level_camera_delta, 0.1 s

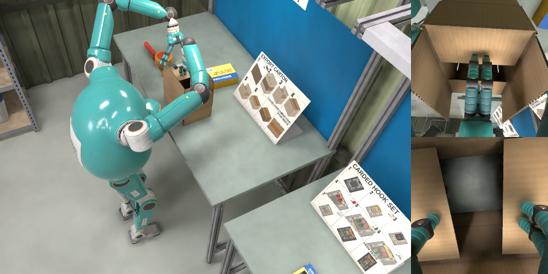R -13 1372 1471, 0 100 0, -46 0 89, 101, tips 0 -60 145, 12 59 147, -12 58 147. L -57 1307 1552, 24 86 -44, 88 0 48, 126, tips 0 89 137, 12 -104 128, -12 -92 137. Base. Camera 1571, 5 78 62, 100 -6 0

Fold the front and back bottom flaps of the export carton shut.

R500503500500500500496t500503501i500499500m500500500 L500501500t500480510i500513510m500524511 B500500500
